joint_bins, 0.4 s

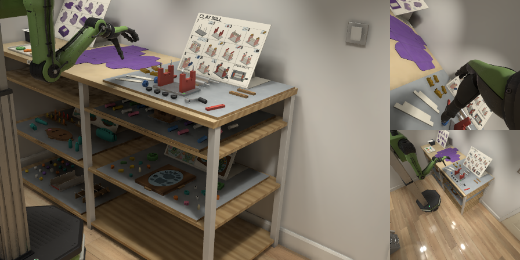R joints -7 0 128 -54 -18, 504 -168 164, 51 -19 -84, 85 25 46, 96, tips 15 -13 123, 21 104 125, 4 105 126, -12 105 122. Torso joints 818. Base. Camera -1045 -1622 652, 76 53 -38, 58 -81 3

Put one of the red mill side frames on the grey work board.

170 162 138 53 145 255 128 128 128 128 128 128 128 128 128 128 128 128 128 128 128 128
